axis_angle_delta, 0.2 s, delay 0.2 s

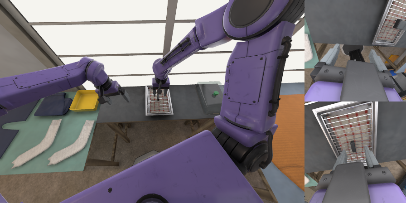R 459 -232 85, 0 0 -100, -37 -93 0, 56. L 460 16 156, -8 -19 -98, -37 -90 21, 94. Camera 114 -28 612, 49 -22 -84, -40 -92 0

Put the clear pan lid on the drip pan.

right position: -2.1 -5.4 3.2; rotation: -0.78 0.59 -0.22 0.1
left position: 0.0 0.0 0.0
